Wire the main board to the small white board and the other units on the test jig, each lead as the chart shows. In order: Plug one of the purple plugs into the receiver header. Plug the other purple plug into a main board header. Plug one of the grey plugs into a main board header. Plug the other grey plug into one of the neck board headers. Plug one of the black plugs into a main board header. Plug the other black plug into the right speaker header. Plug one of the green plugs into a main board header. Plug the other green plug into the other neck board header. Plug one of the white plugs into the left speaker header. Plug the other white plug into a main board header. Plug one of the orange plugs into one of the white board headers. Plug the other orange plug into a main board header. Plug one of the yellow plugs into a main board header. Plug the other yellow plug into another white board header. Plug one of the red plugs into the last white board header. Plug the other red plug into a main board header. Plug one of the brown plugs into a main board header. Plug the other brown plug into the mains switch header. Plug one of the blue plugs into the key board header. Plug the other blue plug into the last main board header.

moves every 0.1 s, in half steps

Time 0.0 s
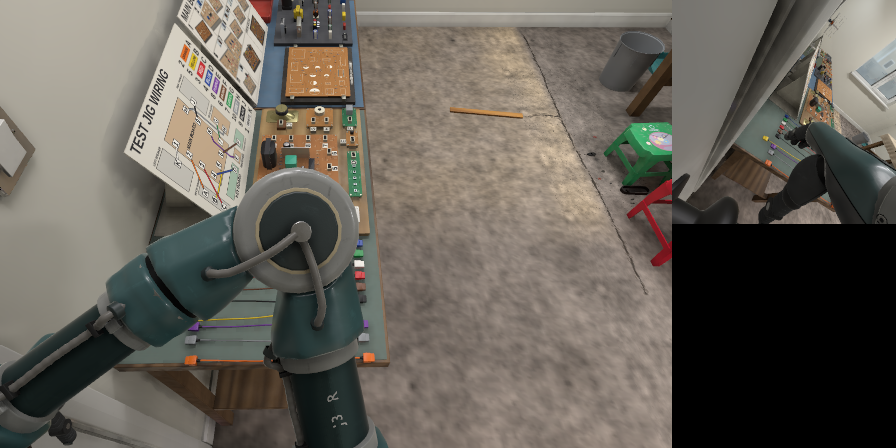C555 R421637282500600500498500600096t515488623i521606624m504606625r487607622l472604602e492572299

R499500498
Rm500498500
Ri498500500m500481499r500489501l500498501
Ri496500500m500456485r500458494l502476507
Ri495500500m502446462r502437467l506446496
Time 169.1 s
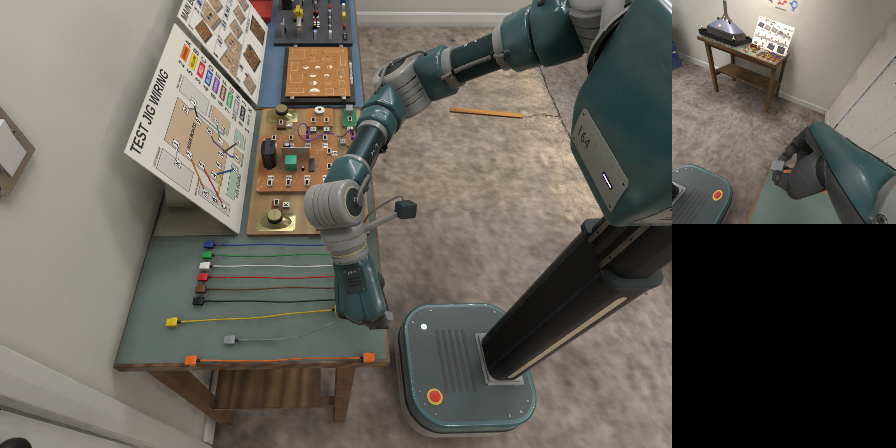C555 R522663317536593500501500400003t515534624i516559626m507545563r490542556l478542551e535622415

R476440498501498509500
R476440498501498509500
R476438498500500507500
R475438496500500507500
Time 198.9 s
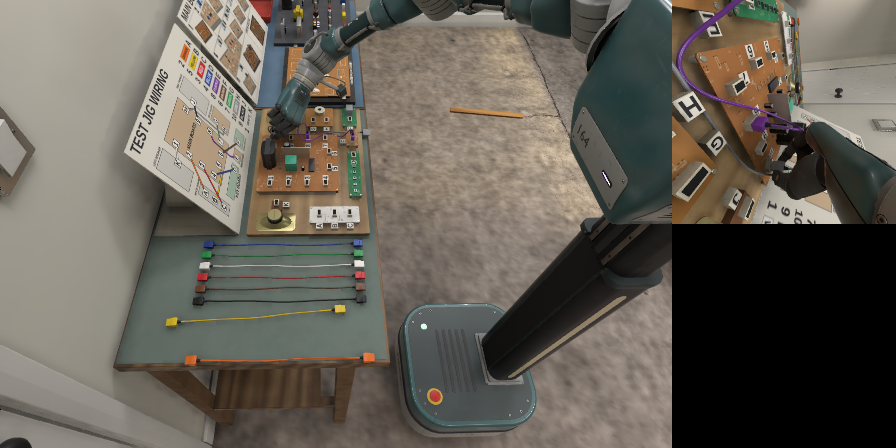C555 R463682449430571493505495400003t516534624i516558625m507545563r490542556l478542551e551593455

R503502498
R503504498
hold
R503504498
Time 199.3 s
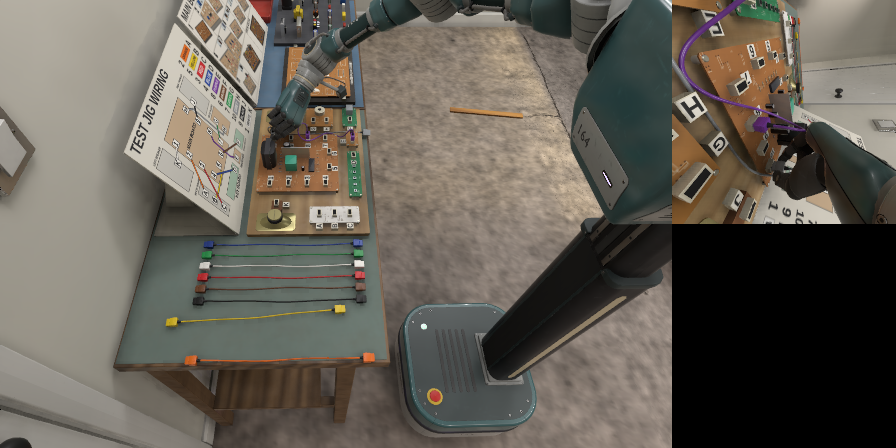C555 R463682449430571493505495400003t515534624i516559625m507545563r490542556l478542551e551594454

hold
R503498498
hold
hold
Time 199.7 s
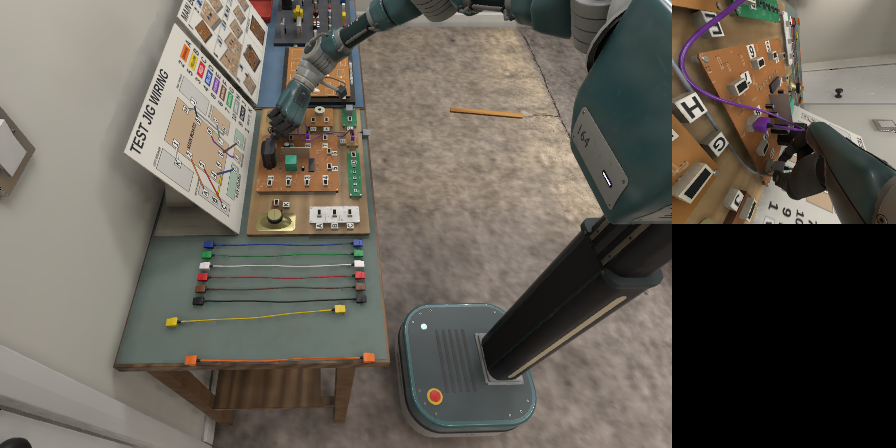C555 R463682449430571493505495400003t515534624i516559625m507545563r490542556l478542551e551594454

hold
hold
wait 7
R501500497
R501502497
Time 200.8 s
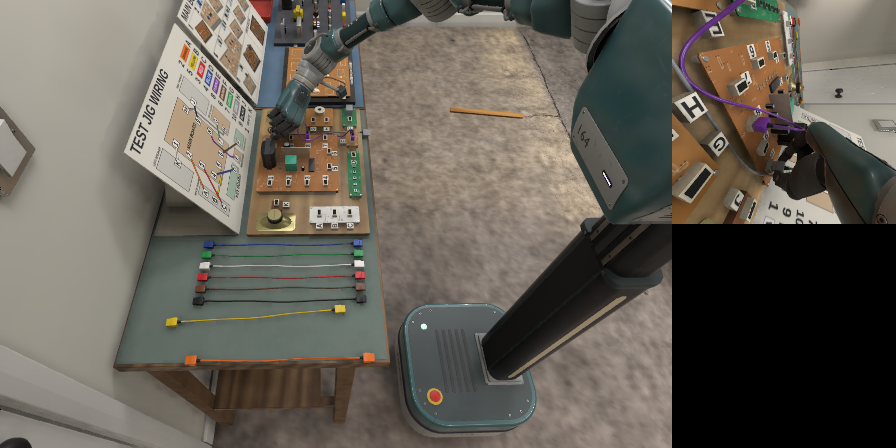C555 R463682449430571493505495400003t515534624i516559625m507545563r490542556l478542551e551594454

hold
R503504498
R503508498
R503508498
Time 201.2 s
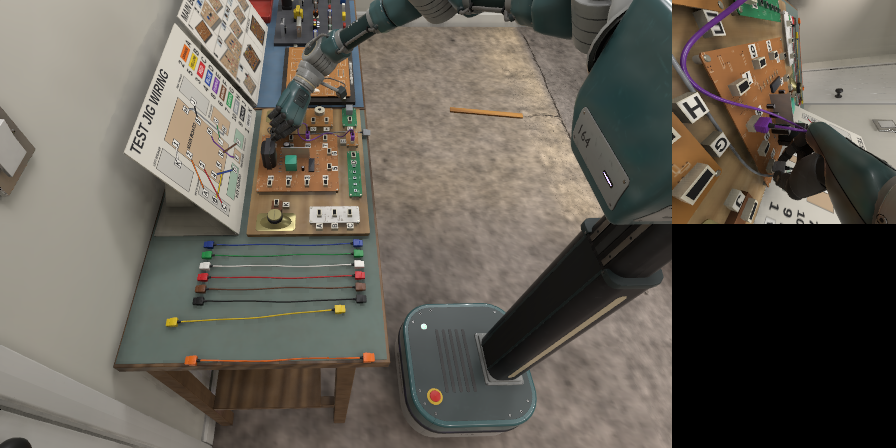C555 R463683448430571493505495400002t514535624i516559626m507545563r490542556l478542551e551595454

R502510499
R502510499
R503510498
R503512498
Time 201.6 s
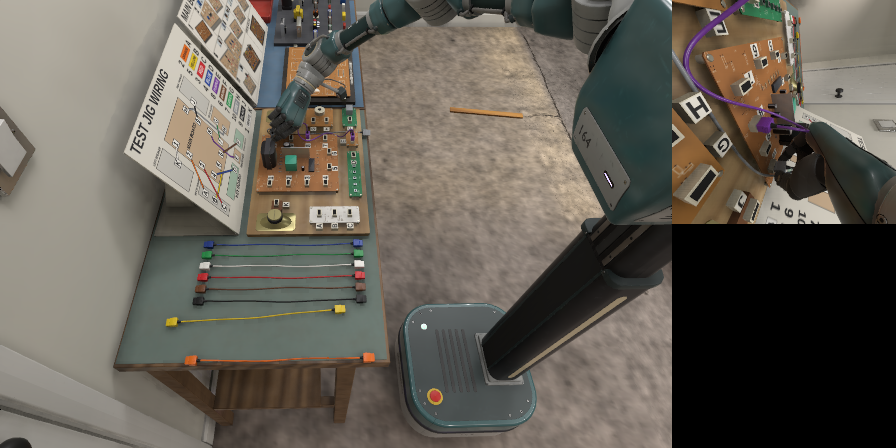C555 R463683449430571493505495400002t512536623i516560626m507545563r490542556l478542551e550595453

hold
hold
hold
hold
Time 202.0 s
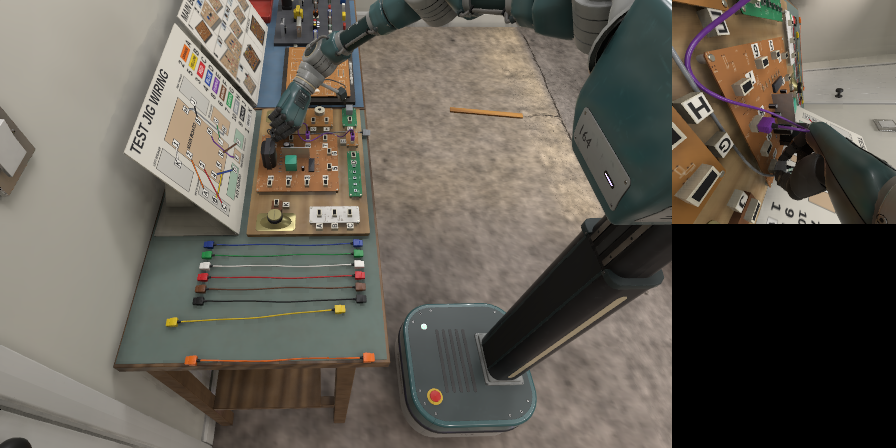C555 R463683449430571493505495400002t512536623i516560626m507545563r490542556l478542551e550596453

hold
hold
hold
hold
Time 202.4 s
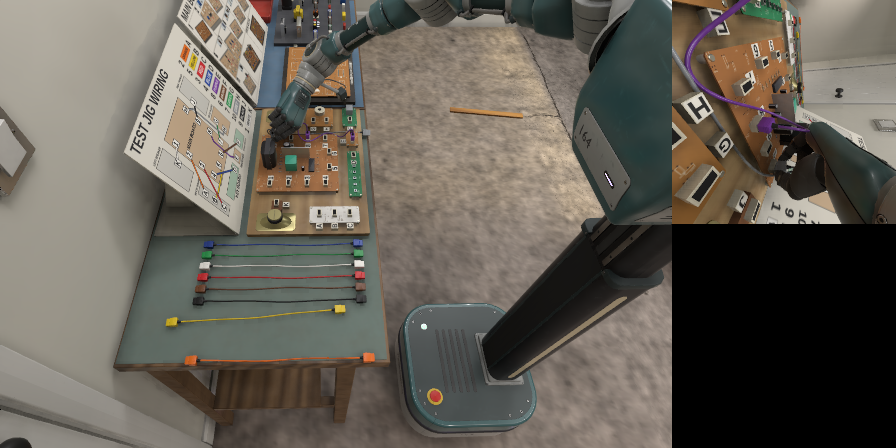C555 R463683449430571493505495400002t512536623i516560626m507545563r490542556l478542551e550596453

R502508499497502499500
R502508499495502499500
R503508498493504500500
R503506498493504500500
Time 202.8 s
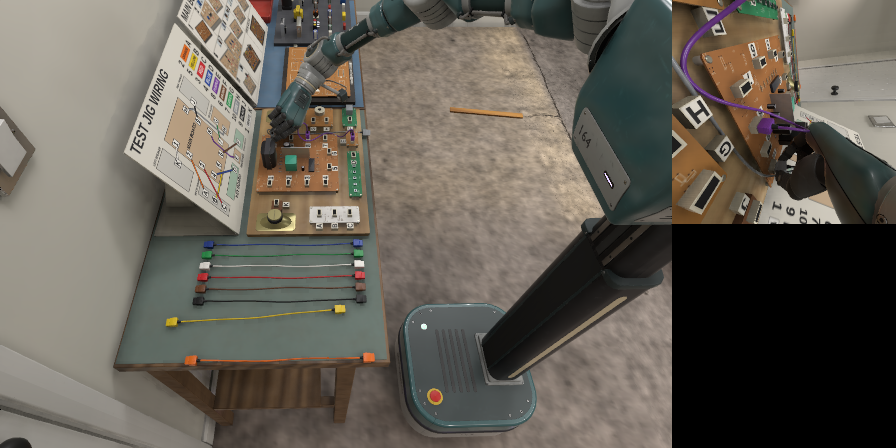C555 R463684449429570491502490401001t511536623i516560626m507545563r490542556l478542551e550597453

R502506499495504499500
R502506499495504499500
R502504499493504500500
R502504499493504500500
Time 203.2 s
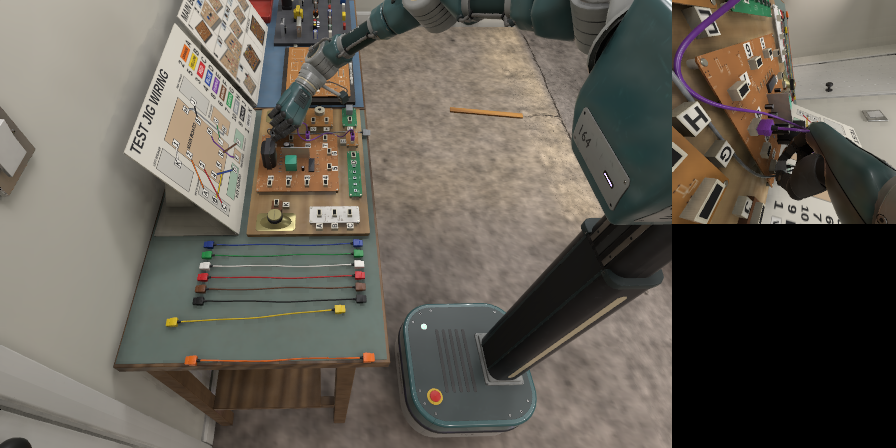C555 R463684449430570490499485401001t511536623i516560626m507545563r490542556l478542551e550599452

R502504499493504500500
R502502499494504501500
hold
hold
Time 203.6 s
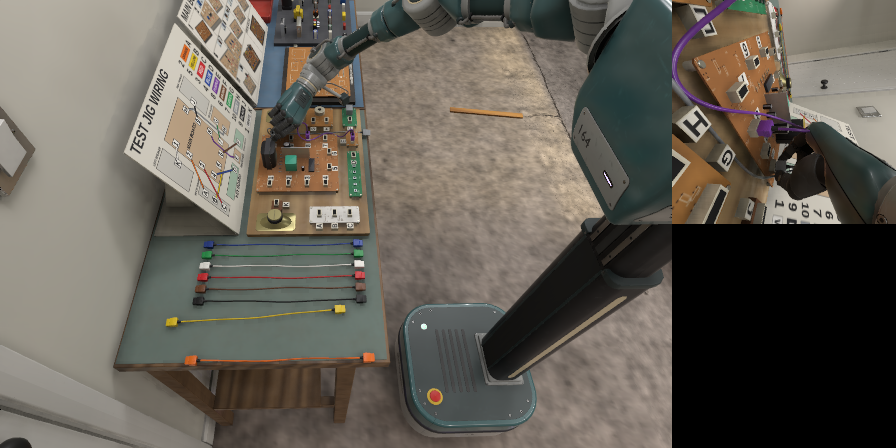C555 R463684449429569489497481402002t512536623i516560626m507545563r490542556l478542551e551600452

hold
hold
hold
hold
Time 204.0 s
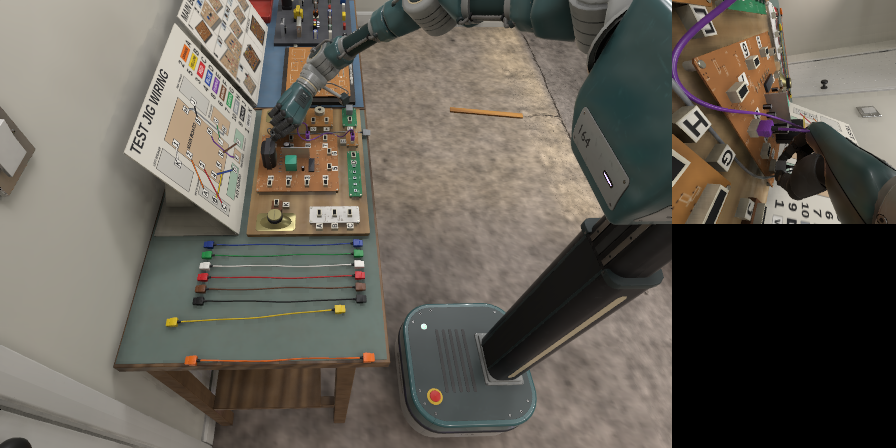C555 R463684449429569489497481402002t512536623i516560626m507545563r490542556l478542551e551600452

hold
R501504497
R501506497499500498500
R501506497497502499500
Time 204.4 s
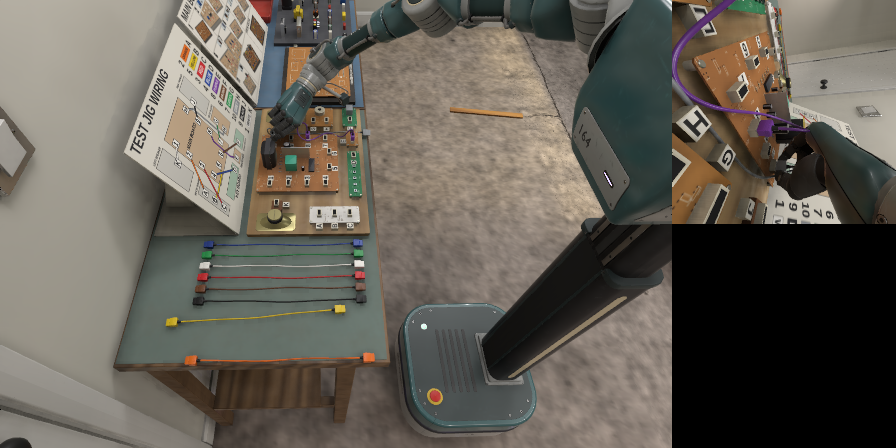C555 R463684449429570488497480402002t512536623i516560626m507545563r490542556l478542551e550600451

R502508496
hold
R501506497497500499500
R501508497497502499500
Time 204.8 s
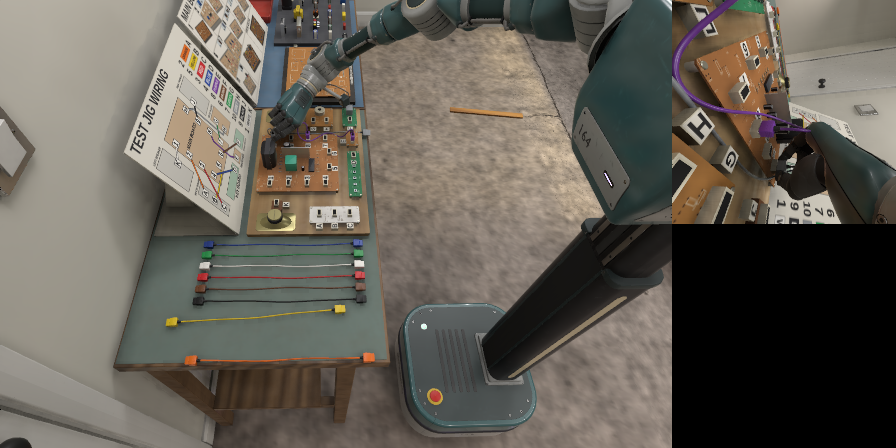C555 R463684449429569487496478402002t512536623i516560626m507545563r490542556l478542551e550602451

hold
R502508496
R501508497499500498500
hold
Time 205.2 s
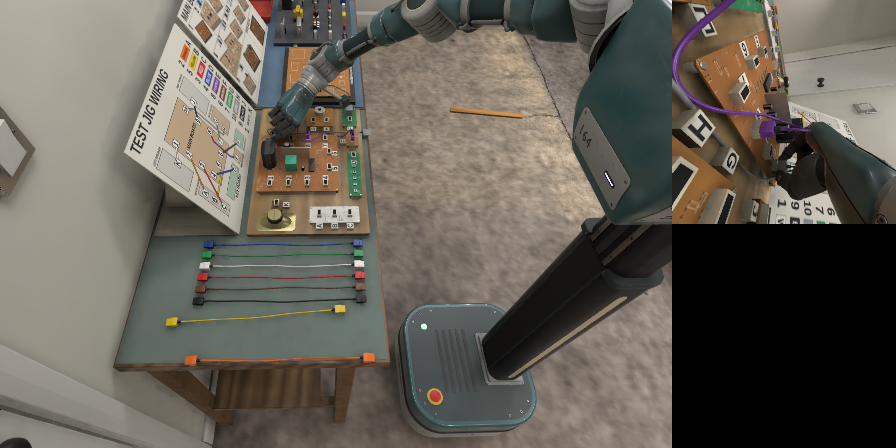C555 R463684449429569487496477403001t511536623i516560626m507545563r490542556l478542551e550602450

hold
hold
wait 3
R501506497504498500500
R501504497507498500500
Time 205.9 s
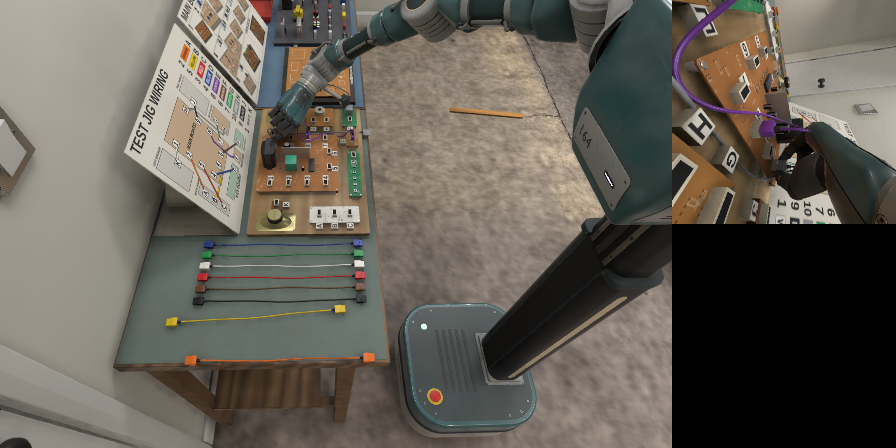C555 R463684449429569487496479402002t512536623i516560626m507545563r490542556l478542551e550602450

R502502496509498499500
R502500496509496499500
R500498496507496500500
R500498496507496500500
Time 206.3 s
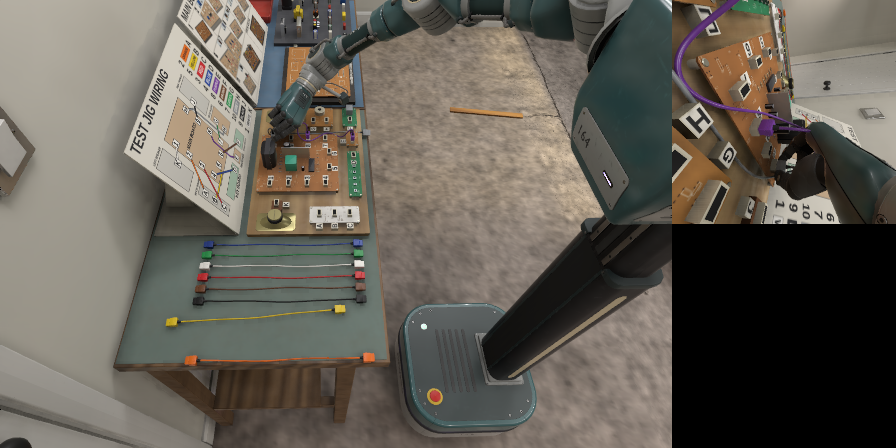C555 R463684449429570490499484401002t513536623i516560626m507545563r490542556l478542551e551600452

R501496497507496500500
R501496497507498500500
R501496497
hold
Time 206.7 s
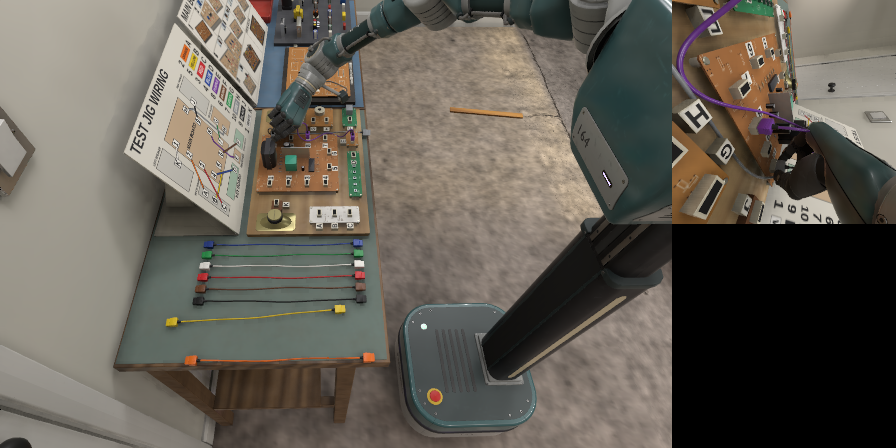C555 R463684449430570491500488401002t514536623i516560626m507545563r490542556l478542551e551598453

hold
hold
hold
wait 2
R501496497
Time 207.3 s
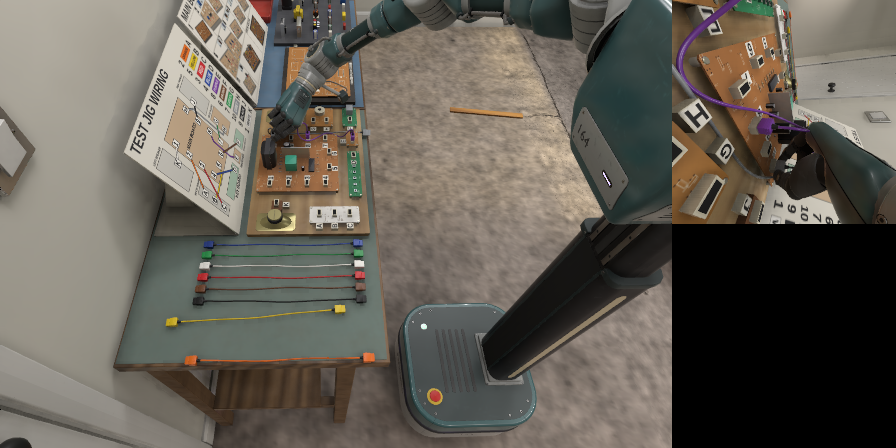C555 R463684449430570491500488401002t515535623i516560626m507545563r490542556l478542551e551598453

R501494497
R500492496
R500492496
hold
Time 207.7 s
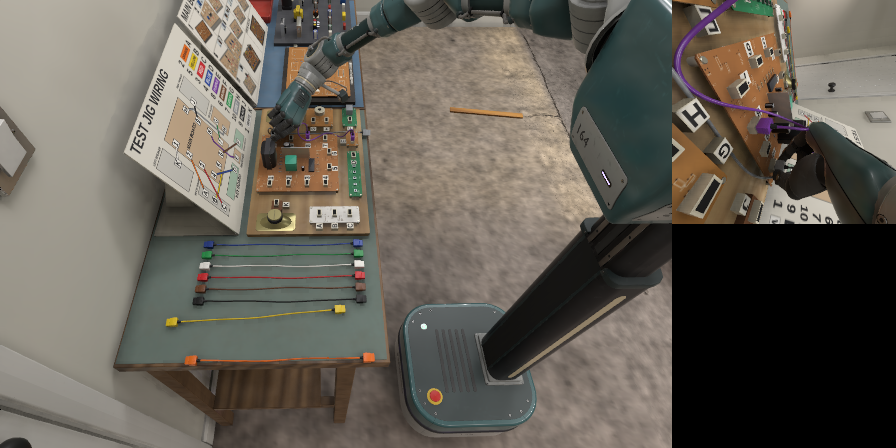C555 R463683449430571491500488401002t515535624i516560626m507545563r490542556l478542551e551597453

hold
R502492496
hold
R501492497500498500500
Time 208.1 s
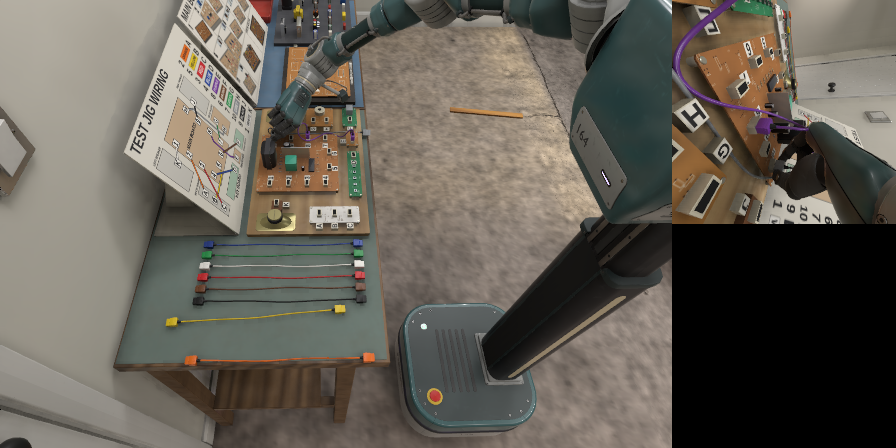C555 R463683449430571491500488401002t516535624i516559626m507545563r490542556l478542551e551597454

hold
hold
R502494496
hold
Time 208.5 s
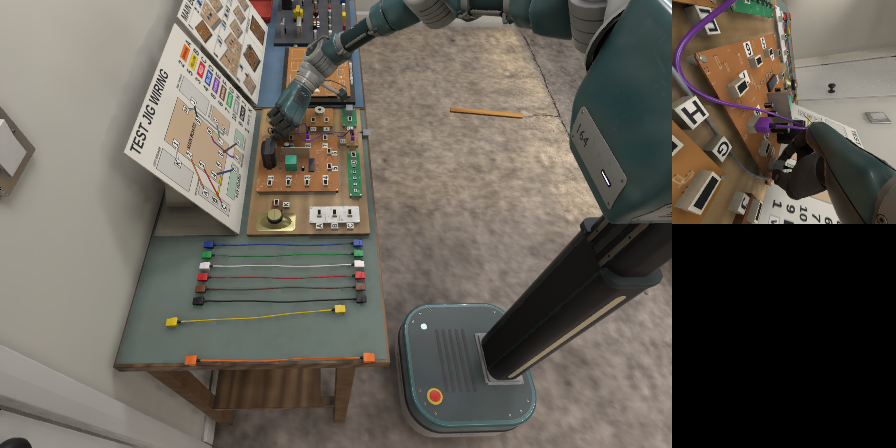C555 R463683449430571491501488401002t517535624i516559626m507545563r490542556l478542551e551597453

Rt501525490
hold
R501496495
R501498495
hold
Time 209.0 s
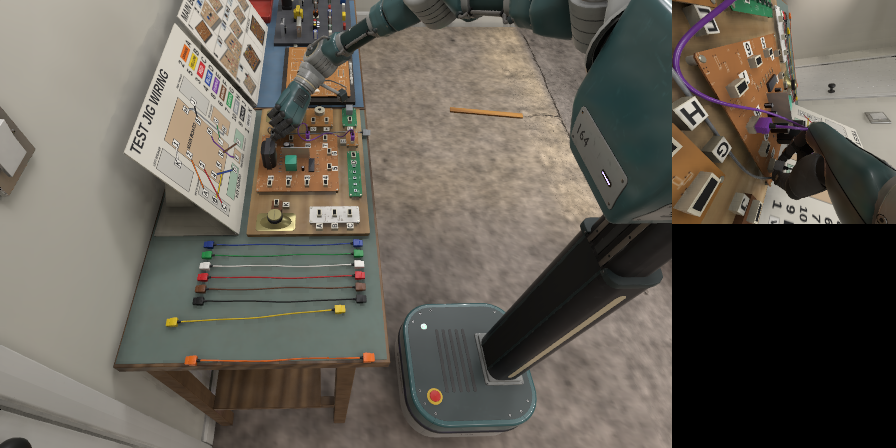C555 R463683449430571491501488401003t516534624i516559626m507545563r490542556l478542551e551597453

hold
R502498496
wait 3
Rt500516495i502484494
Rt500503499i500497499
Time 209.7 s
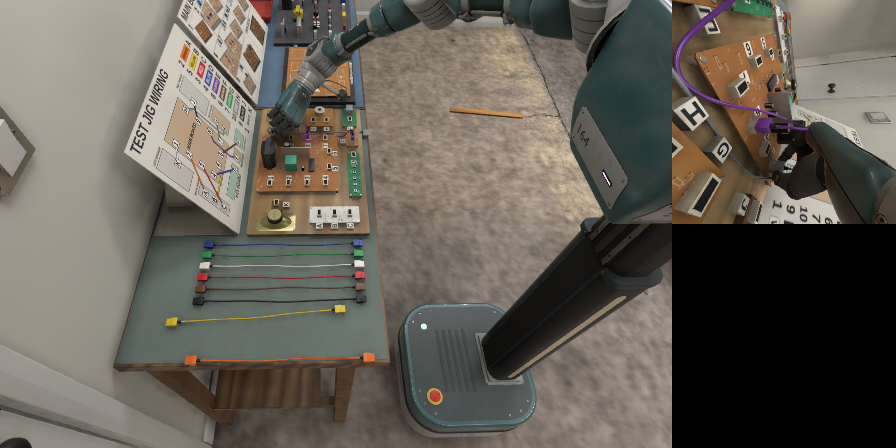C555 R463683449430571491501488401004t516534624i516559626m507545563r490542556l478542551e551597453

Rt500499500i500501500
Rt500499500i500502500
Rt500499500i500502500
R503498498t500498500i500502500
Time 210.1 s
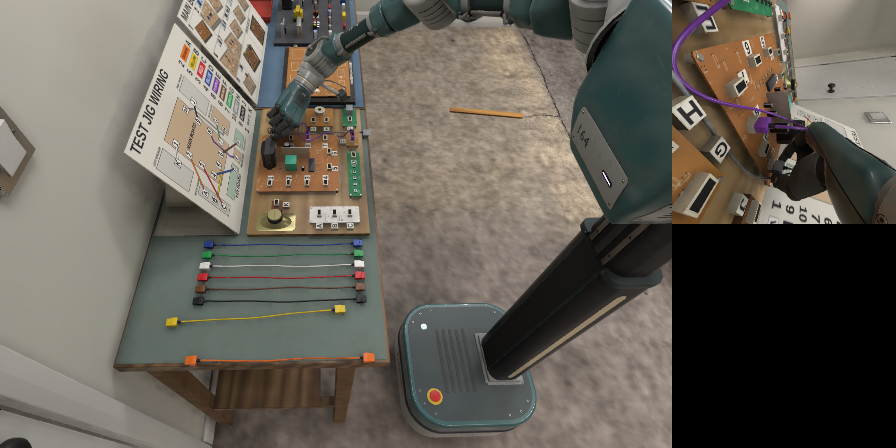C555 R463683449430571491501488401007t516531625i516561626m507545563r490542556l478542551e551597453

Rt500495500i500505500m500499503r500499502l500499502
Rt499495500r500499504
Rt499498500i499503500m500499507r501497505l501498505
Rr500499506l500499504
